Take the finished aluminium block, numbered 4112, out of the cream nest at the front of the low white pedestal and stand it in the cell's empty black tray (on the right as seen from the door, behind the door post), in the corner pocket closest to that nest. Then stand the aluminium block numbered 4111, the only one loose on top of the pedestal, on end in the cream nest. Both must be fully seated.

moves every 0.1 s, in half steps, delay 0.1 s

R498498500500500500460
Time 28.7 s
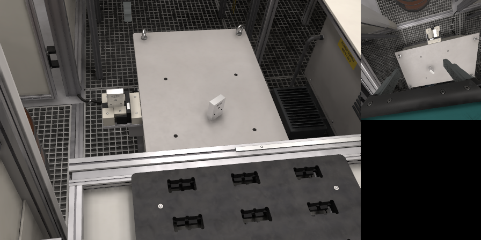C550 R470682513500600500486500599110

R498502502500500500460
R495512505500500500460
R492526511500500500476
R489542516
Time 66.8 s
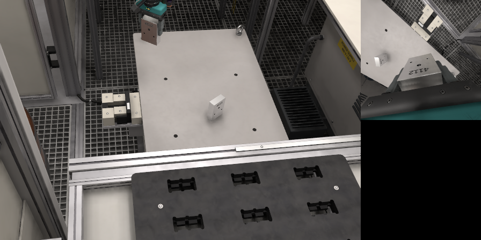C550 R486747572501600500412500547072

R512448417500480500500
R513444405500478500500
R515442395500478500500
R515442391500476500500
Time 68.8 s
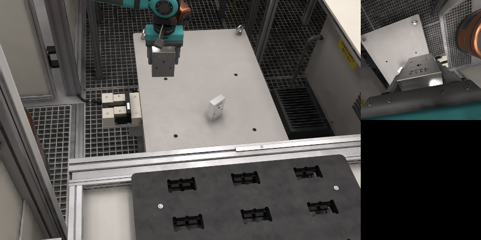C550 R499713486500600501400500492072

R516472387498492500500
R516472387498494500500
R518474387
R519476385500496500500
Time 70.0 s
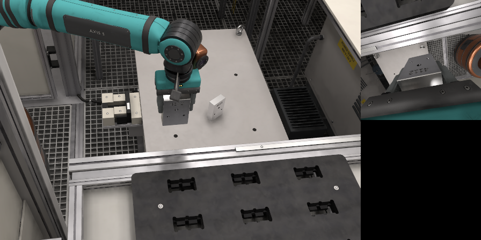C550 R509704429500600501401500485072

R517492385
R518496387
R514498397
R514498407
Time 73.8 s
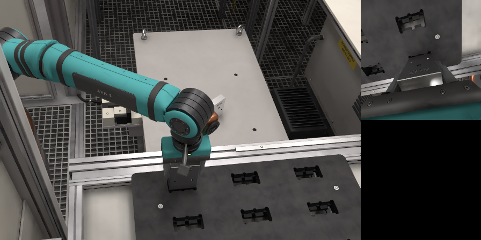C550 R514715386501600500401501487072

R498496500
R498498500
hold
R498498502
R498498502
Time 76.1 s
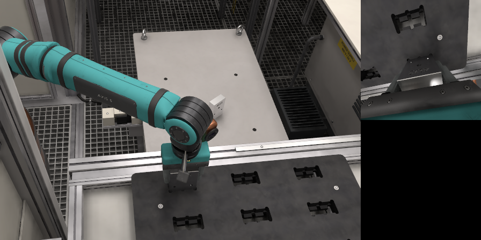C550 R514721386500600500401500487072

hold
R498492502
hold
hold
hold
hold
hold
R498494502
R498496502
hold
hold
R498498502
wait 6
R498492502
hold
hold
hold
R498496502500500500526
hold
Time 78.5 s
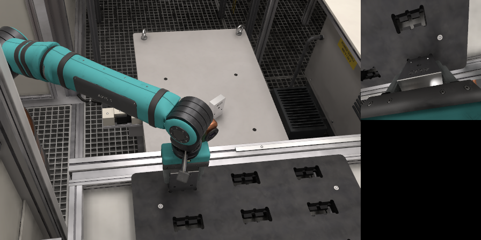C550 R514721386500600500401500487072

hold
hold
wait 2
R498490502
R498480502
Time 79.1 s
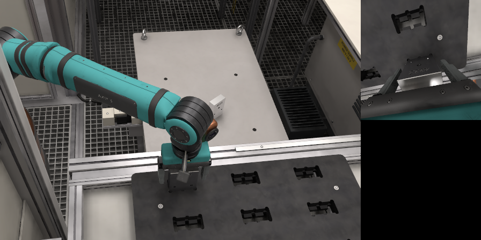C550 R514721386500600500401500487098

R497460504
R496442507
R496424522
R495418544
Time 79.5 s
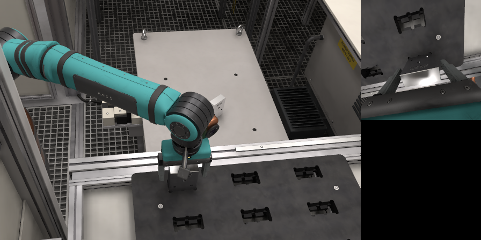C550 R514717386500600500401500487098

R499430579
R502452613
R508480634500498498500
R513502641
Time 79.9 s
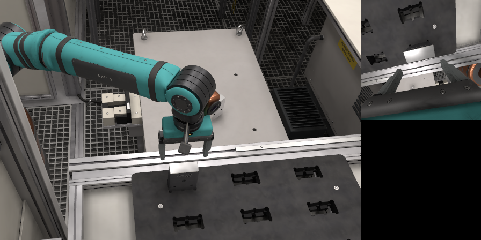C550 R514705397500600500401500487098

R519520640500494498500
R526530638500492500500
R530538634500490500500
R533542631500488500500
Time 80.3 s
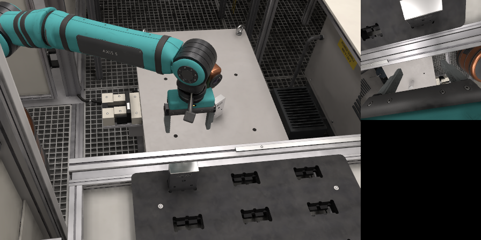C550 R517708419501600500401501485098

R536546629500486500500
R538548628500484500500
R540552626502482500500
R543554625502480498500
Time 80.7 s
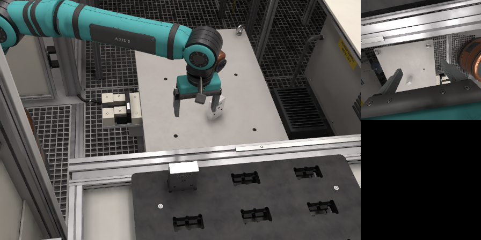C550 R524716441500600499403500477098

R541558624502478498500
R541560624500478498500
R539560624500478500500
R539562622500478500500
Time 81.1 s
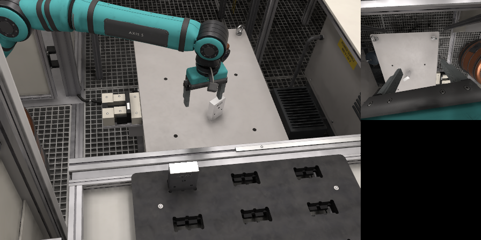C550 R531725461501600500406501466098

R537562622500476500500
R537564622500476498500
R537564622500476498500
R537568620500478500500
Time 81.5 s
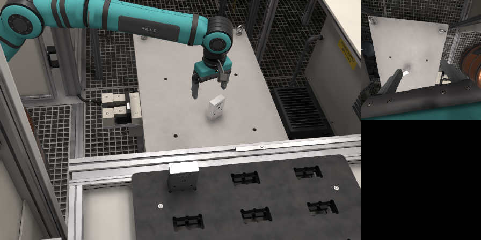C550 R538736481500600499411500454098

R538570618500480500500
R536574617502480500500
R535578613502482498500
R533580613502482498500
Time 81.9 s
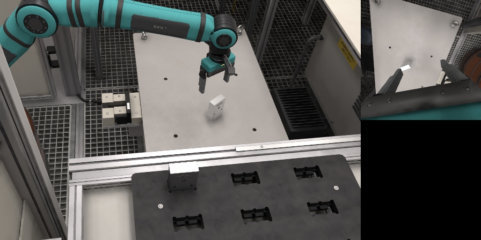C550 R545748500500600499418500443098

R531586610500484500500
R530590606500486500500
R529598602500488500500
R528600595500490498500
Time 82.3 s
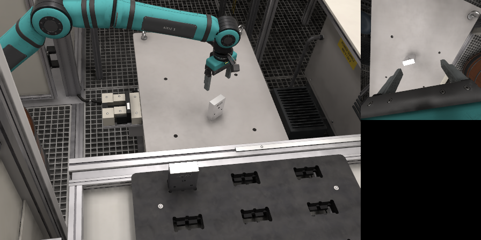C550 R551763518500600500424500435098

R526606587
R523612578
R518614563
R515610550
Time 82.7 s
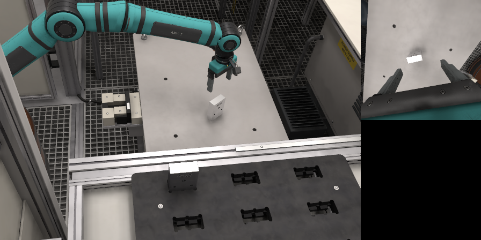C550 R556780533501600500427500432098

R508596534
R504578521
R502556511
R499538504
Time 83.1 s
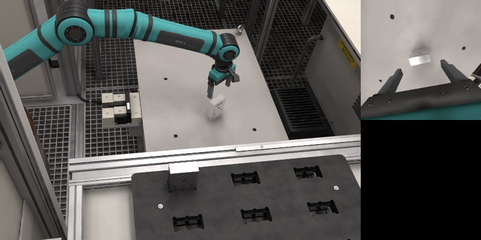C550 R558798540501600500427500432098

hold
R498506500
hold
hold
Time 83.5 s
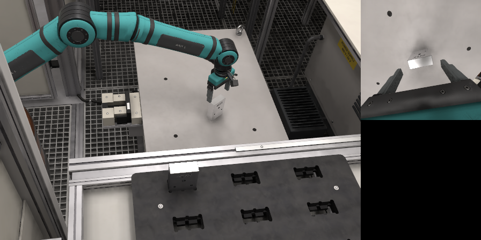C550 R558803541501600500427501432098

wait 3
R499498496
hold
hold
R500496498
R500496500
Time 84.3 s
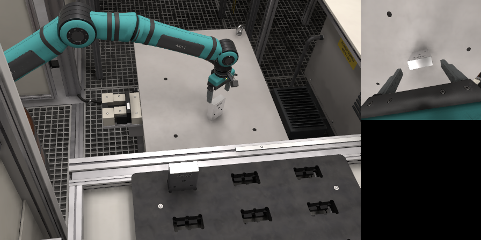C550 R558803540501600500427501432098

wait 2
R498506500
R500516500
R500532502
R502544502500500502500
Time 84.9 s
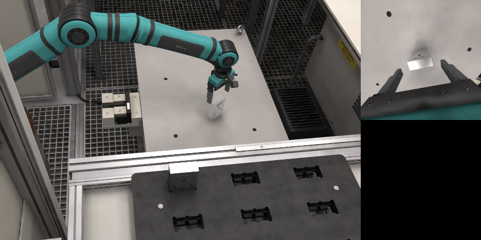C550 R558805540501600500427501432098

R499554504
R500560502
R498558502502500500500
R498554500
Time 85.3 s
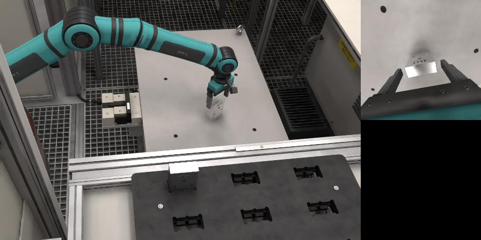C550 R559814541500600500427500432098

R498546500
R498536500
R498524500
R500516500
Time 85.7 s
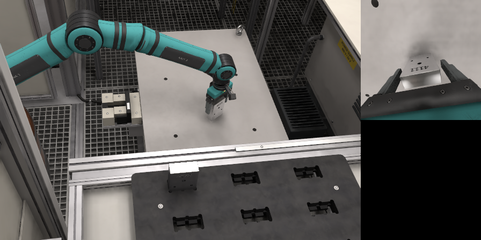C550 R558822541500600500427500432098

hold
hold
R498498500
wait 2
R498498500500500500460
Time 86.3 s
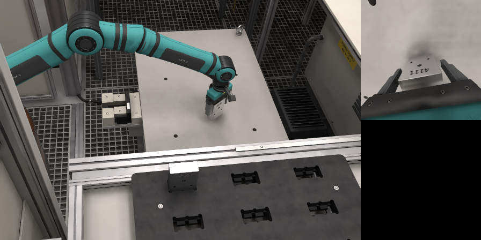C550 R559824541500600501427500432098

R498496500500500500460
R498496500500500500460
R500496500500500500460
R500496500500500500490
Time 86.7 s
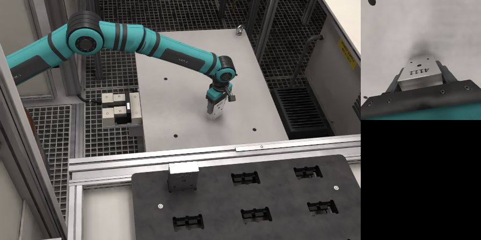C550 R559824541500600501427500432072

R500496500500500500490
R498496500500500500490
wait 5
R498494500
R498492500
R498488500
R500484500
R500476500
R500468500
R496460499
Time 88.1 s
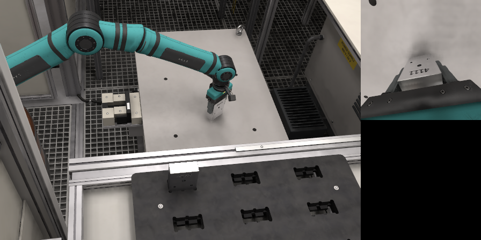C550 R559823541499600500427500432072

R492448500
R477440502
R465436503
R444436503500504500500
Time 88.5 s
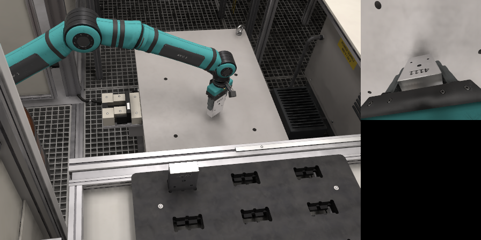C550 R558816541500600501426500432072

R428438504500508500500
R409440504500512500500
R399444506500514500500
R391450507500518500500
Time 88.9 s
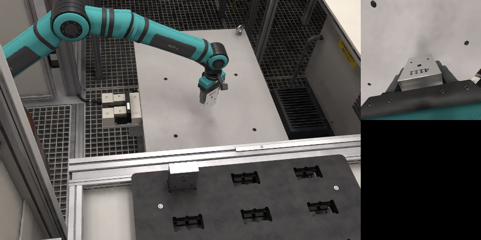C550 R547807542500600500424500435072

R386456508500520500500
R382460507500524500500
R382464509500526500500
R380470509500528502500
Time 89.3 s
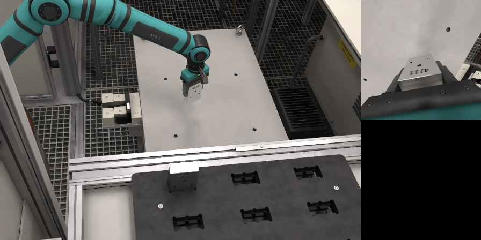C550 R529800543500600500418501443072

R382474509500528502500
R380478509500528502500
R382480509500528500500
R380484509500528500500
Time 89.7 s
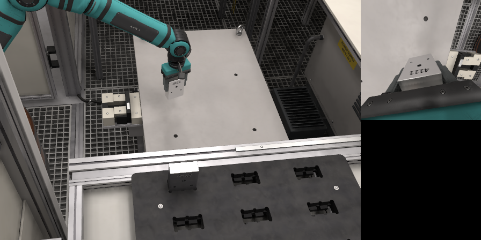C550 R510797545500600500410500457072

R380488509500526500500
R380492509500524500500
R380496509500522502500
R380500507500520500500
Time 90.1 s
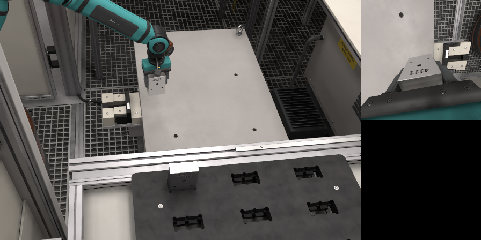C550 R490796547500600500404500472072

R380506507500518502500
R380512507500516500500
R382520509
R389530506500508500500
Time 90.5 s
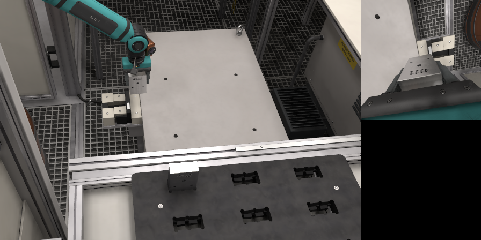C550 R470797548500600500402500482072

R399536506
R417546506
R436552506
R456554504
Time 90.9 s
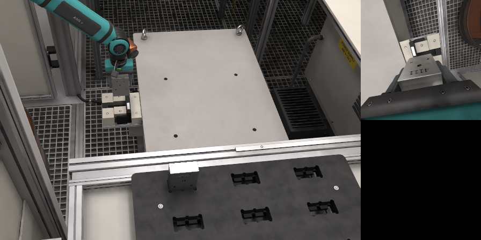C550 R453804550501600500401501486072

R475550501
R488540500
R494530499
R496520499
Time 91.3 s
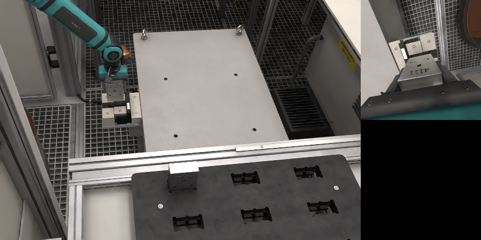C550 R448813551500600500401500486072

R498512500
R500504500
hold
hold
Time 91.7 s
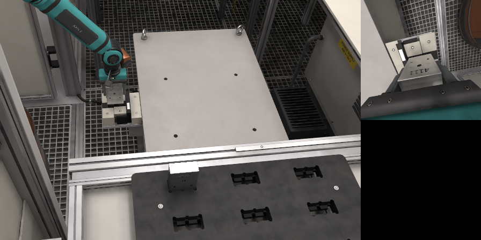C550 R447817551500600500401500486072

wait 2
R498496500
R500500500
R500504500502498500500
R502506500
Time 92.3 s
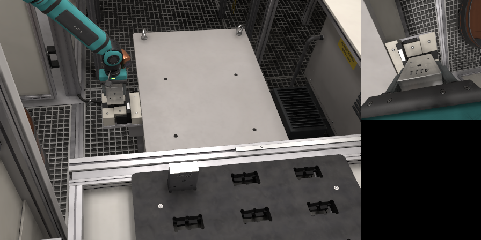C550 R448818551500600500401500486072

R500506500
R500506500
R498506500
R500506498
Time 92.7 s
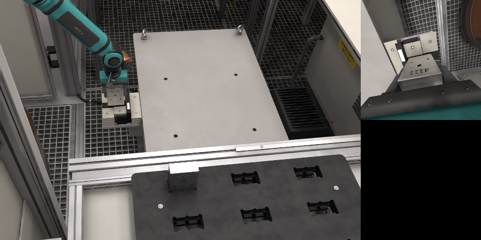C550 R448820551500600501401500485072

R498504498
R500502498
R498500500
R500500500
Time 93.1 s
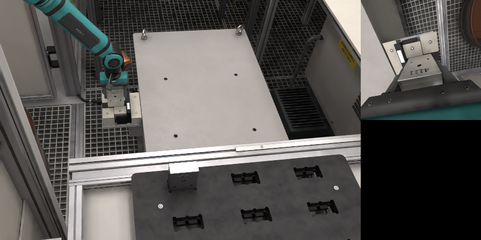C550 R448821551500600501401500485072

R498500500
R500500500
R498500500
R500502500
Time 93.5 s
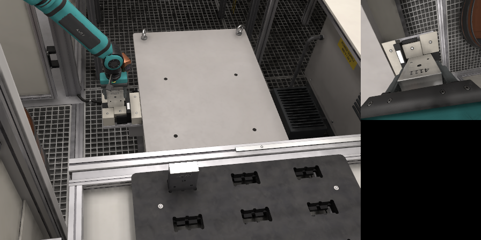C550 R448822551500600500401500485072

R498506498
R500506498
R498508498
R498506500
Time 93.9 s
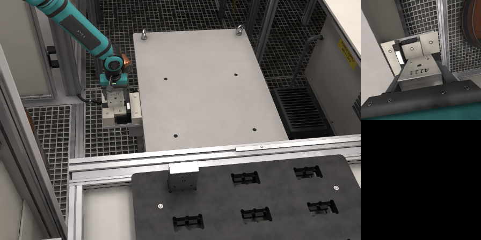C550 R448824551500600501401500485072

R498506500
R498504500
R500502500
R500500500
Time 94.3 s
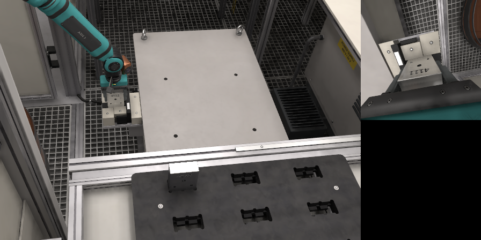C550 R448826551500600500401500485072

R500498500
R500498498
R498498498
R500498498
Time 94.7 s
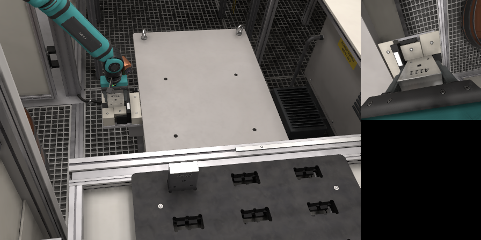C550 R448827551500600500401500485072

hold
R500496500
R498496500
R498498500
hold
hold
R500494500
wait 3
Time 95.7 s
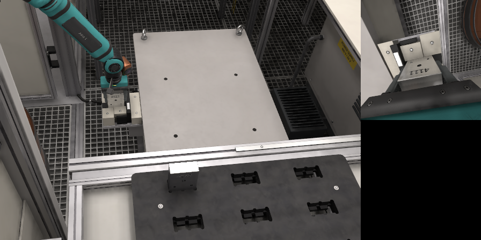C550 R448827551500600501401500485072

hold
hold
R498496500
hold
R498498500
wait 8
R498494500
hold
hold
hold
hold
hold
hold
hold
R500498500500500500526
hold
hold
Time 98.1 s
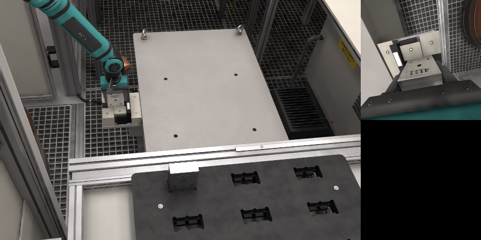C550 R448827551500600500401500485084

R498498498
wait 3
R500490500
R500478500
R500458500
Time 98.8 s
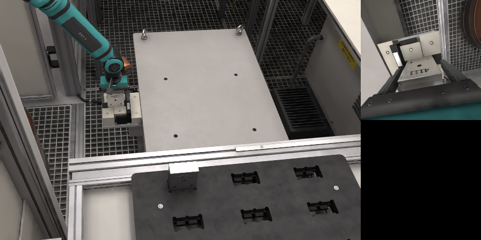C550 R448827551500600500401500485098

R498438498
R498418498
R499402496
R502392490
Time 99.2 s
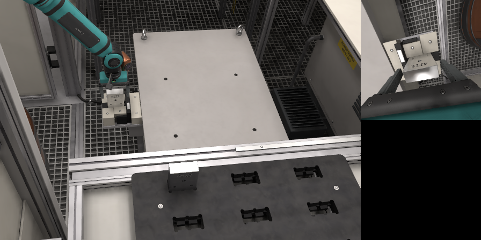C550 R448819551500600500401500485098

R503390482
R508392469
R511396457
R515402444
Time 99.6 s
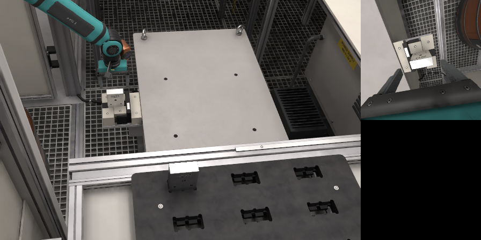C550 R449801549500600501401500485098

R517408436
R518416428
R517422422
R517428416
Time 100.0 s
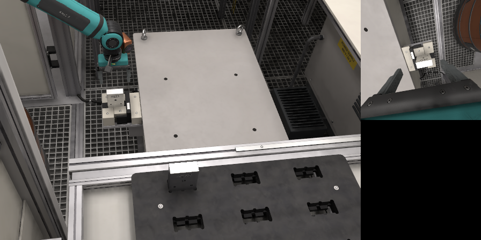C550 R451786539500600501401500485098

R519434416
R518446420
R516456430
R512468447
